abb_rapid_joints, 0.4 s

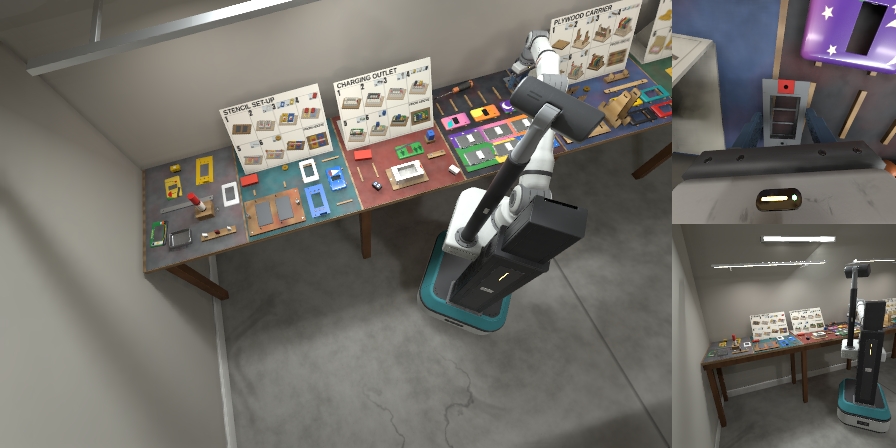R joints -11 59 48 -1 72 138, 777 135 12, 1 -1 -100, -80 61 -2, 62. Torso joints 372. Base. Camera -715 314 1226, 36 25 -90, 40 -91 -9
MoveAbsJ [-10.9,58.7,48.3,-0.7,72.3,138.4], vmax, fine, tool0;
g_MoveTo 61.9;
Set_torso [372.2];
Set_base [0.0,0.0,0.0];

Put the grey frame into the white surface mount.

MoveAbsJ [-11.0,58.8,48.2,-0.5,72.8,137.9], vmax, fine, tool0;
g_MoveTo 96.9;
